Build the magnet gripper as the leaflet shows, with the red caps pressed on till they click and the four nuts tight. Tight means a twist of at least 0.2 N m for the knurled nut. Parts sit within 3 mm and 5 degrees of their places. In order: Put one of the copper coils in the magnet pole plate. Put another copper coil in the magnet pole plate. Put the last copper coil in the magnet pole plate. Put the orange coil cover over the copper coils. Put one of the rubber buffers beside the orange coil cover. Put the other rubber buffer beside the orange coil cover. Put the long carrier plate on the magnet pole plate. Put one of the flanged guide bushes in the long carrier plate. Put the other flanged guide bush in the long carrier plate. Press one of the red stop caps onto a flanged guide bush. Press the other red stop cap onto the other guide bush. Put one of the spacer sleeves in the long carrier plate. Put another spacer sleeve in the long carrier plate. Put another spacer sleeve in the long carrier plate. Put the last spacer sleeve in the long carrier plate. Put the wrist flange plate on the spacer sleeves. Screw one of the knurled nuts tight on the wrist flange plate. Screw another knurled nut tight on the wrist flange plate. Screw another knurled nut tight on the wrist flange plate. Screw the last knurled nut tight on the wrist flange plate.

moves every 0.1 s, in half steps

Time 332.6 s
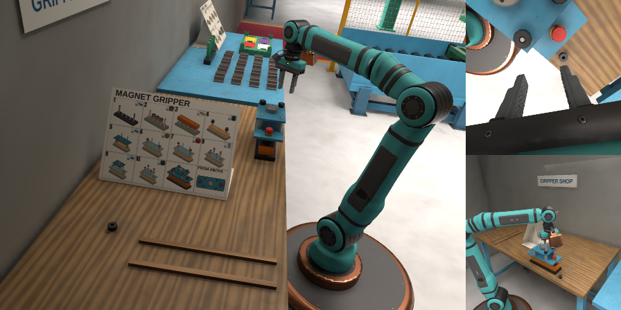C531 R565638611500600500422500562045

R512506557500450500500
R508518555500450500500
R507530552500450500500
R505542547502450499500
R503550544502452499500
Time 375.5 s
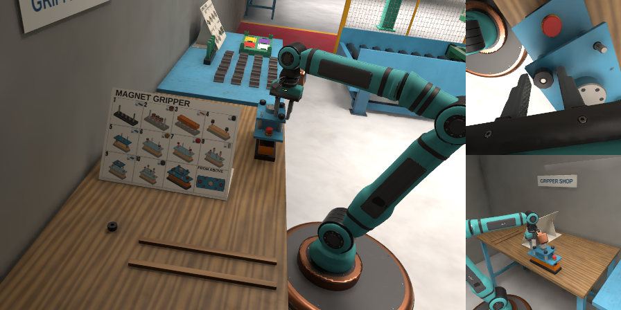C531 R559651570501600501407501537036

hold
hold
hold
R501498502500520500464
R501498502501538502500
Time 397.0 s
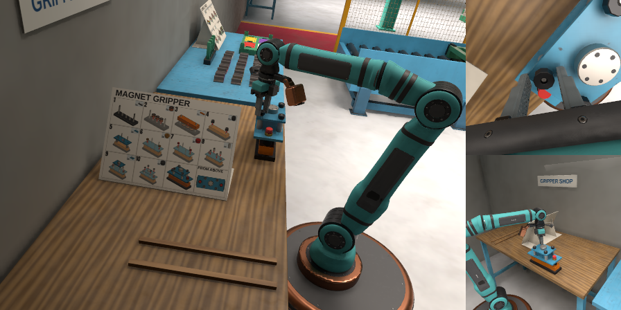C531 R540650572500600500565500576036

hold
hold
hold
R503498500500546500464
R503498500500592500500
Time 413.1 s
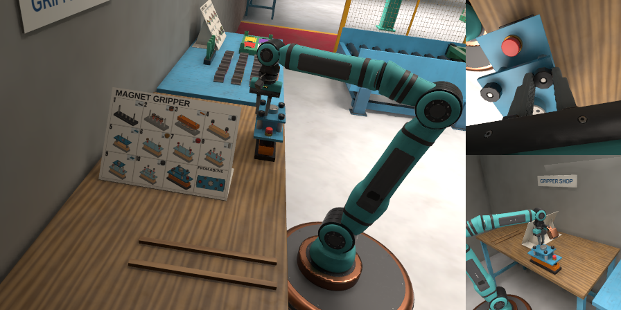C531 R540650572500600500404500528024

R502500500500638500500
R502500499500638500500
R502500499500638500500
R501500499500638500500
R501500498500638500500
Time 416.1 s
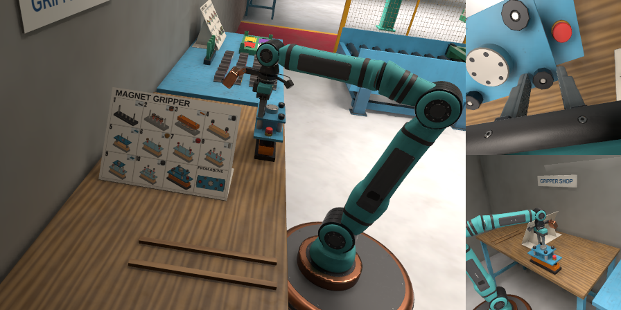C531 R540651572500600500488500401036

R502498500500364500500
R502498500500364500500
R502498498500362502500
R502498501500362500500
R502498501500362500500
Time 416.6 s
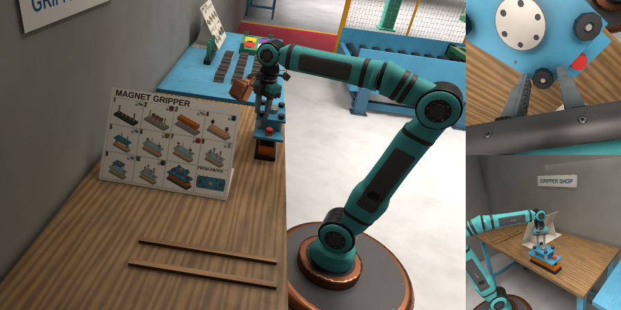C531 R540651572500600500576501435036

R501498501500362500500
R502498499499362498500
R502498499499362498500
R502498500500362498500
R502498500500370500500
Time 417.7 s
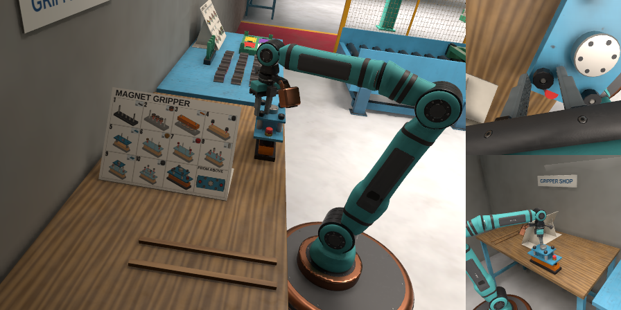C531 R540651572500600500583500556036

R503498499500524500464
R503498499500564500500
R503498499500604500500
R503498499500628500500
R502498501500636500500
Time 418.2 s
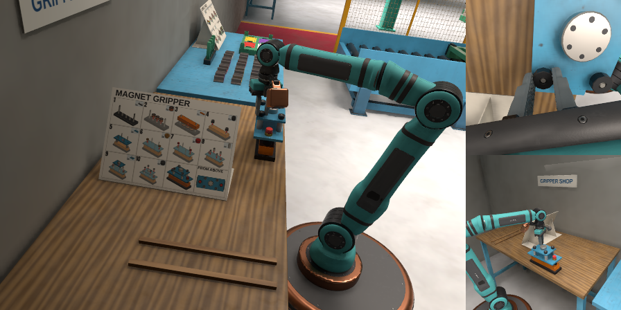C531 R540651572500600500599500513024

R502498500500638500500
R502498500500636500500
R502498499498636501500
R502498499498636501500
R502498499498638501500
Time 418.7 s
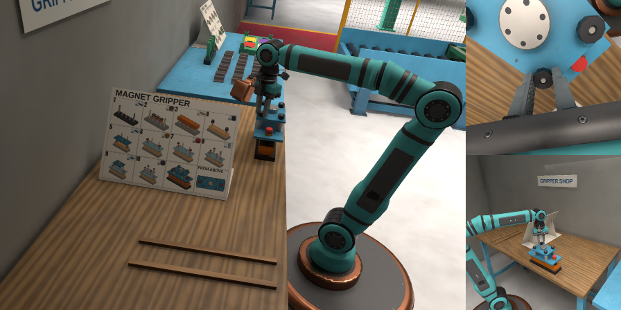C531 R540651572500600500566500425024

R503498500500638500500
R503498499500638500500
R503498499500636500500
R502498500500636500500
R502498500500636500500
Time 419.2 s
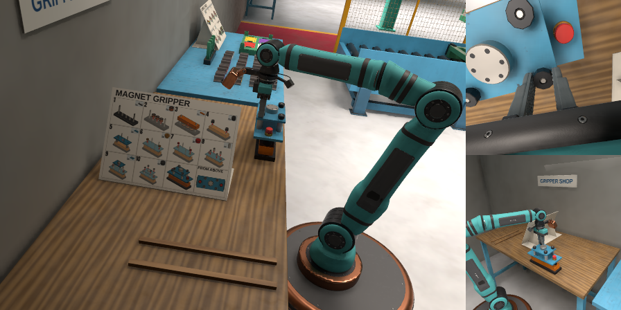C531 R540651572500600500475500403024

R502498499500638500500
R502498499500638500500
R502498499500638500500
R501498499500624500500
R503498499500600500500
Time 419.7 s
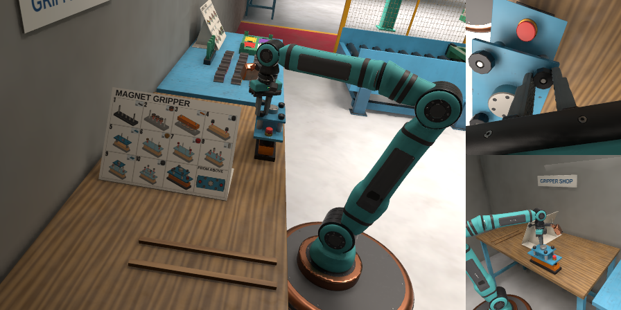C531 R540651572500600500406500466024

R503498499500576500500
R502498500500562500500
R502498500500558500500
R502498500500558500500
R502498500500558500500
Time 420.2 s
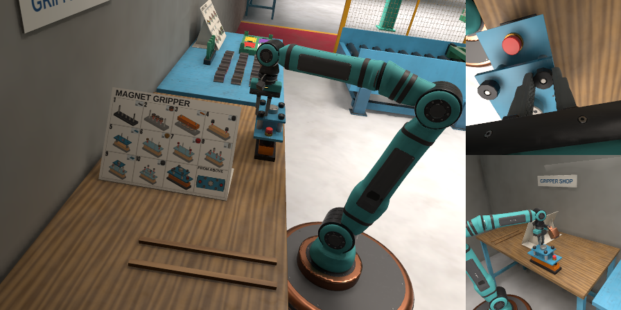C531 R540651572500600500401500515024

R502498500500558500500
R502498500500558500500
R502498499500558500500
R502498499500558500500
R502498499500558500500
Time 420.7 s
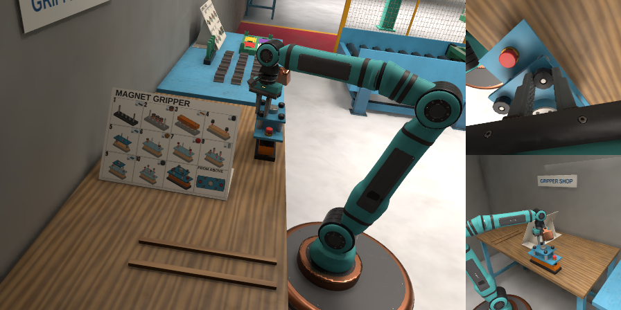C531 R540651572500600500416500554024

R502498499500552500500
R502498499500540500500
R502498499500530500500
R503498500500490500500
hold
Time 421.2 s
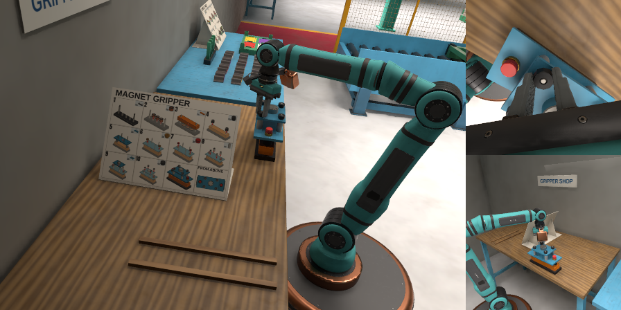C531 R540651572500600500431500573024

R503498500500482500500
hold
hold
R501498499500506500500
R501498499500516500500
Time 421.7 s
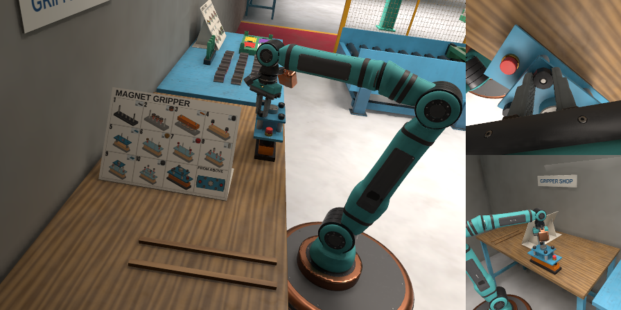C531 R540651572500600500427500568024

R501498499500518500500
hold
hold
hold
hold
R503498500500502500526
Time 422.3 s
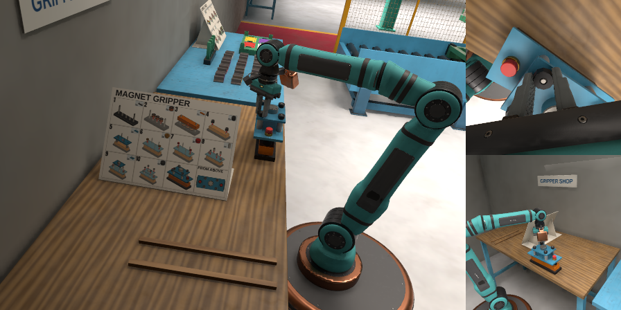C531 R540651572500600500431500573024

hold
hold
hold
R503488500
R503468500
R497456497501498501500
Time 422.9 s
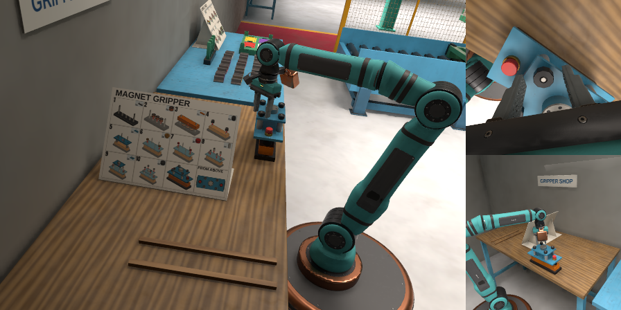C531 R540649572500600500432500573050

R490456490503490500500
R478464482506480500500
R465468472508468500500
R456466467511460500500
R450464465513454502500
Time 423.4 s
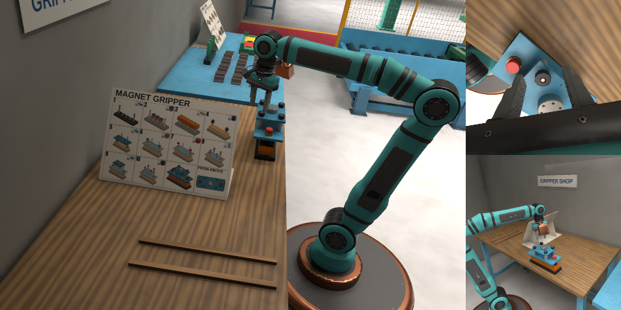C531 R535642568500600505422497562050

R447462463512452503500
R448464463512452504500
R445464463514452504500
R446466464513452504500
R444466465514452507500
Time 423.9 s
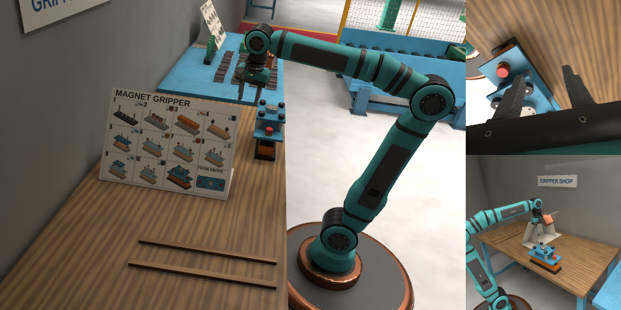C531 R523635561496599514405492531050

R446468465514452510500
R444470467515454511500
R443472468516454511500
R442476468516456514500
R443476470517454515500
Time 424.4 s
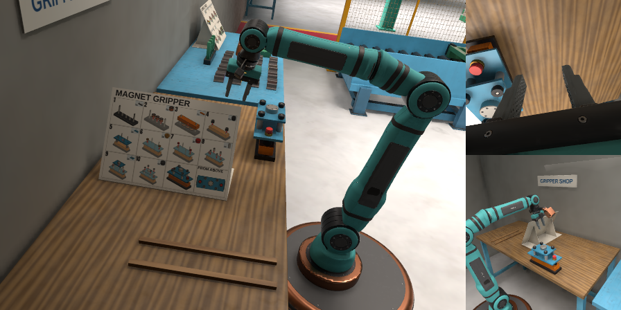C531 R511629554484596521401484497050

R443478471516456518500
R441480470514456519500
R438484471513456520500
R435484470513456522500
R434484471512456523500
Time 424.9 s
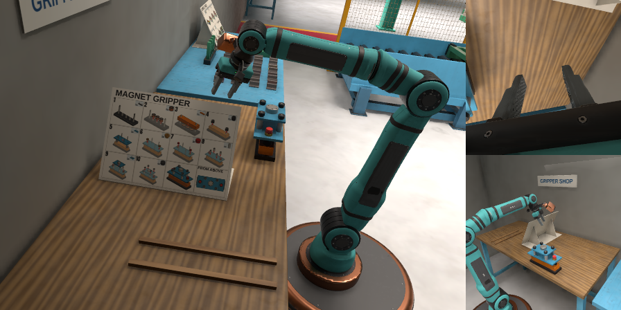C531 R499625548465591523410474465050

R433484469511456521500
R433484468508454521500
R432484466506454522500
R434484466504454522500
R435484467503454522500
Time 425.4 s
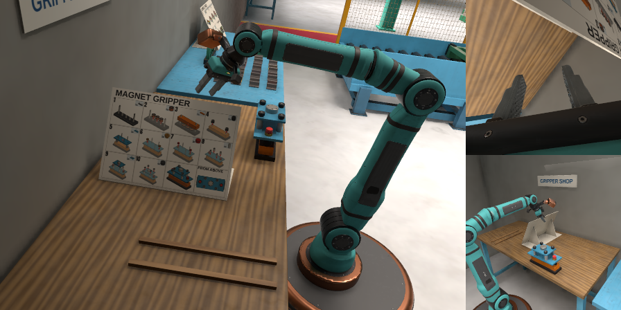C531 R484622542447583514430466437050

R436484466503454524500
R439484467501456524500
R444484469499456527500
R451484471497456527500
R456486473495456526500
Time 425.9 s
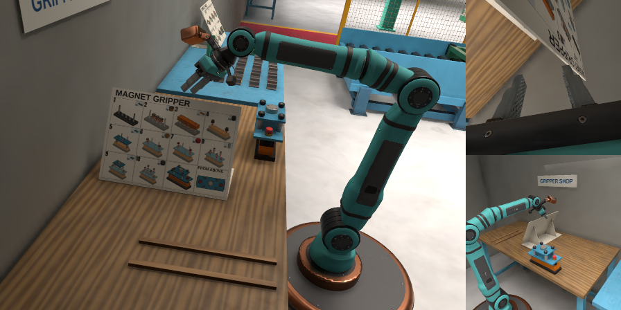C531 R472620535432573495460458418050

R461486475493458526500
R465488477492462524500
R471490482494470521500
R480490486495480515500
hold
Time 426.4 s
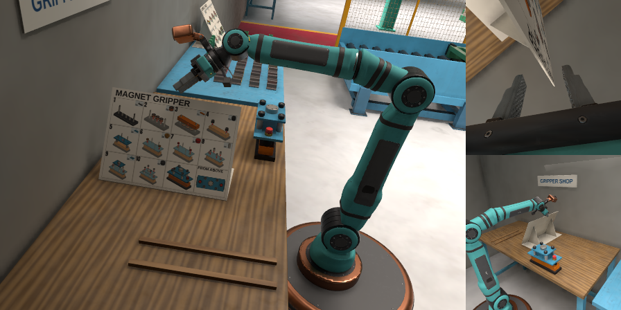C531 R464618530426562475488451414050

hold
R502496498498498502500
R502498500
hold
hold
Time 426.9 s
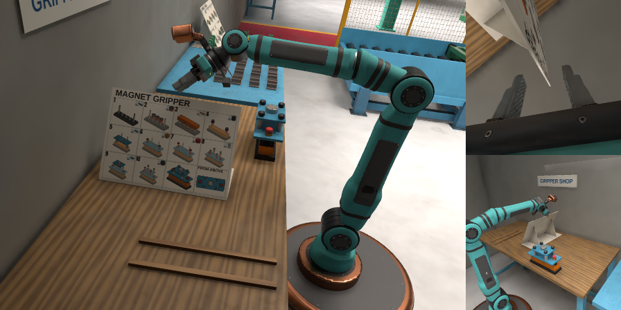C531 R464618530425560473491450414050

R499518492
R498538482500502500500
R495554474
R497554474
R498538484
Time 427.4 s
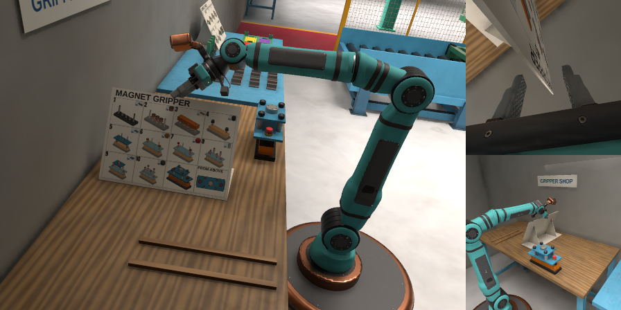C531 R463625527425560473490450414050

R501520492
hold
hold
hold
R502498500500500500460
R502498500500500500460
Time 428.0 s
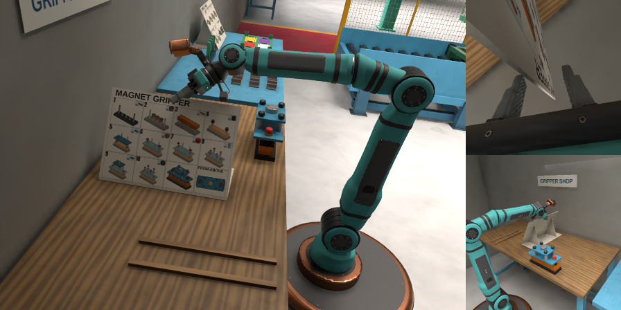C531 R463628526425560473490450414049

R502498500500500500460
R502498500500500500473
hold
hold
R502486498
R502464498
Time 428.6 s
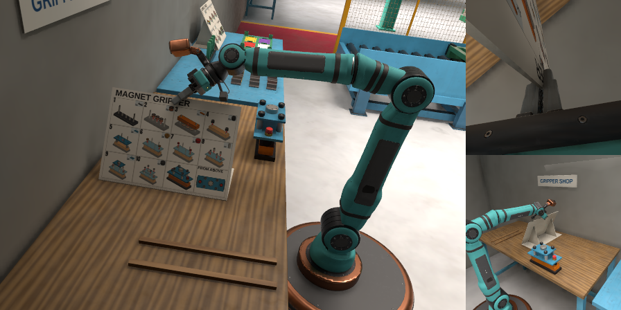C531 R463628526425560473490450414003

R504450498500496502500
R504446496500492502500
R505454491498482502500
R505456485498470500500
R505456480498460502500
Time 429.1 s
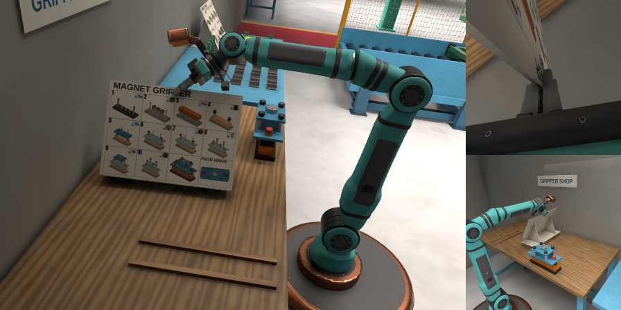C531 R463619524428561467498450413003

R505454476500454502500
R507456472500452504500
R507460467500450502500
R508464465498450502500
R508468461498450501500
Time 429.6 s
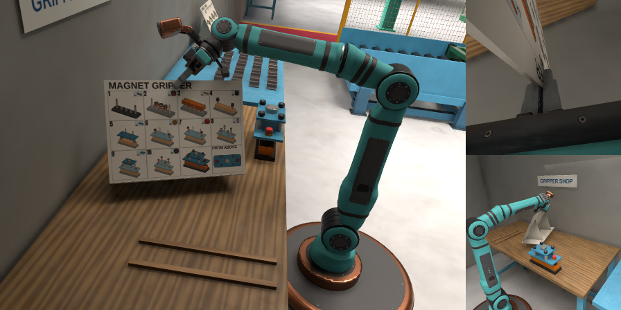C531 R464611519443561445527451417003

R510474457497450501500
R510480454497450501500
R510488453497450501500
R509494452497450501500
R510502454497450501500
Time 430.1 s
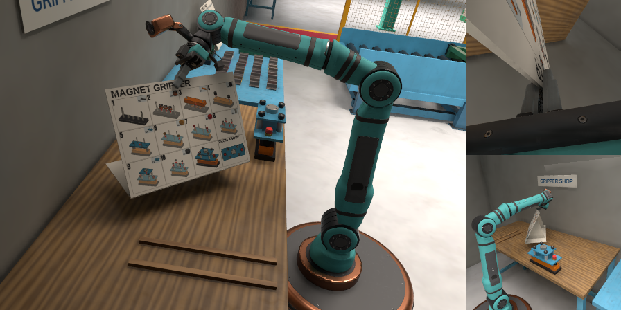C531 R466608510466561429554451432003

R511506455497450500500
R511512458499450501500
R513518461497450500500
R512524464497450500500
R511530470497450500500
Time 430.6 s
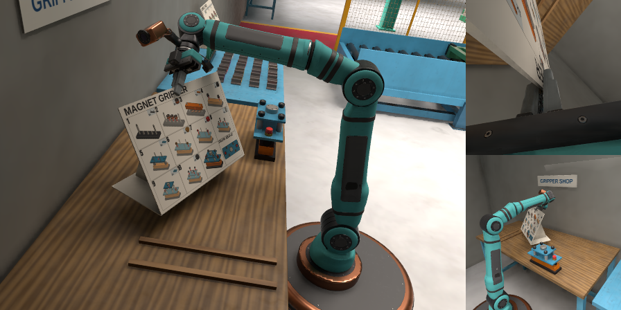C531 R468611502493561421575451456003

R511536475499450498500
R512538479499450498500
R510538483499454498500
R509536489497460499500
R508532492498470501500
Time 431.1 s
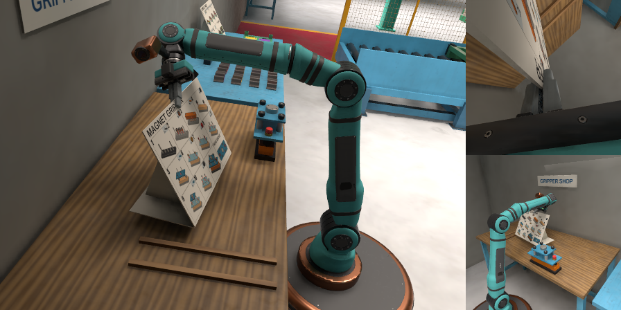C531 R469619497520561423585450483003

R505534495
R506534497
R502536500500498498500
R502530502
hold
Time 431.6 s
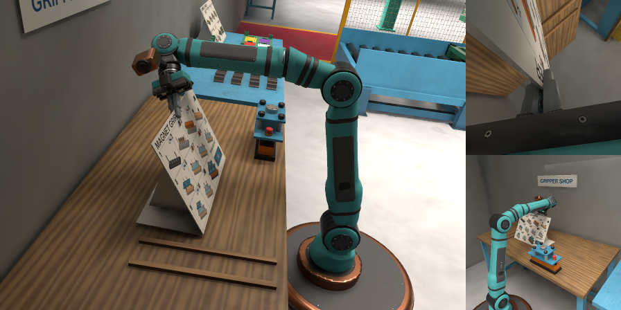C531 R470627497526560425586451490003

hold
hold
hold
R502498498500500500540
R502498498500500500540
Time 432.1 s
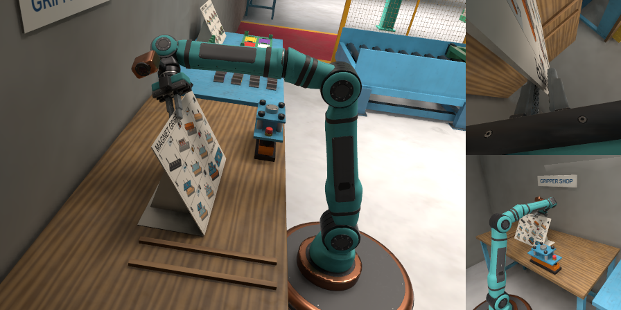C531 R470628497526561425586450490024

R502498500500500500533
R502498500
hold
hold
R496488500
R484466502
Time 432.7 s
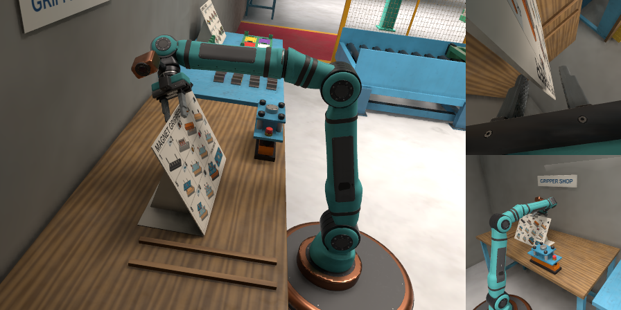C531 R469627497526560425586450490045

R476450503
R474444503
R493446509502506502500
R520448518506512503500
R552446530513520504500
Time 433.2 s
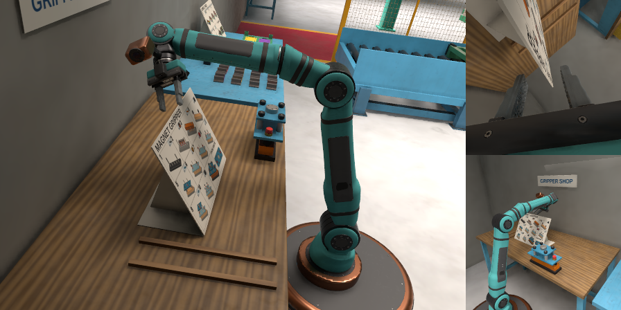C531 R466618499524562425586450487046

R581442540519528505500
R598442547525534505500
R607446550528536505500
R611456551531538505500
R612472548531536503500
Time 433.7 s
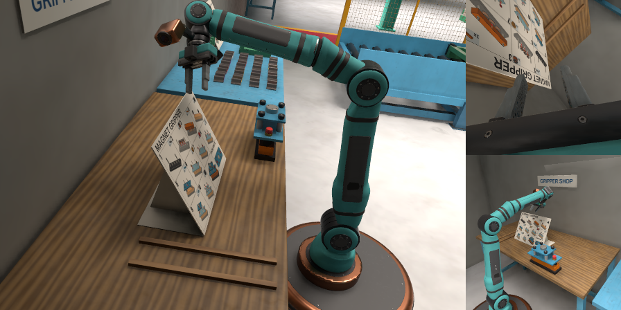C531 R485607508506574433582457461046

R616484546534536501500
R617498543534534499500
R618508544535534498500
R621514543535534496500
R622518545537532494500
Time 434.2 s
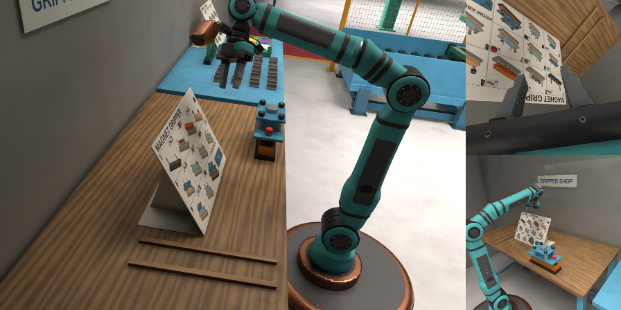C531 R508607517492587452568469433046

R623518545537532492500
R621518545536532490500
R620516545534532489500
R616514544534532487500
R611512542533532485500
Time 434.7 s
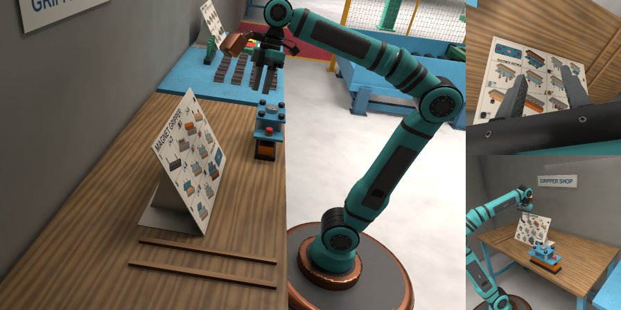C531 R532611526490597476548484414046

R608512540532532484500
R608512538531532482500
R604512536527528483500
R593510531519522488500
R570508523513514492500
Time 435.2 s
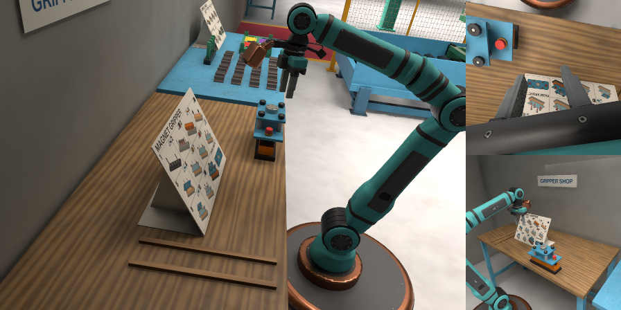C531 R554614534498600497528498404046

hold
R517500505
hold
hold
hold
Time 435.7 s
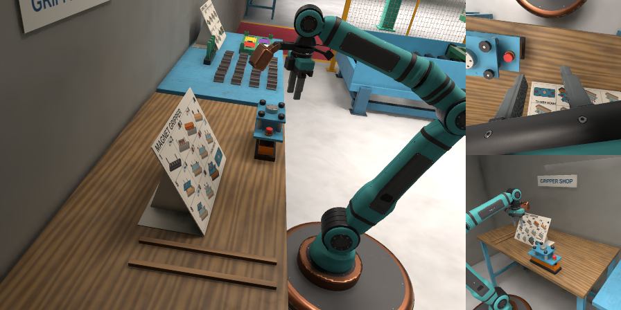C531 R559614535500600500525500403046

hold
hold
hold
hold
hold
